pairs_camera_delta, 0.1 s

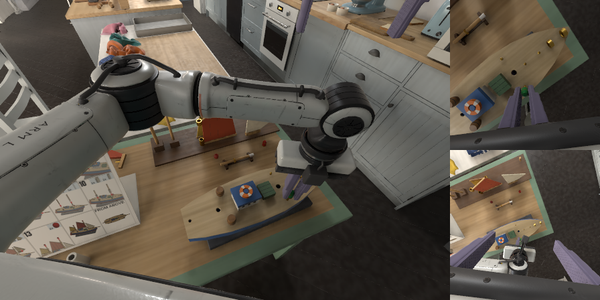R 190 -193 285, 0 63 77, 99 13 -10, 128. L 165 107 462, 0 63 78, 99 12 -10, 15. Base. Head 9 51. Camera 572, 0 -63 -77

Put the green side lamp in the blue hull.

R: position x=+0 y=+0 z=+0 | L: position x=+0 y=+4 z=+6 rotation rx=-0.4 ry=-0.2 rz=-0.3 grip=-4
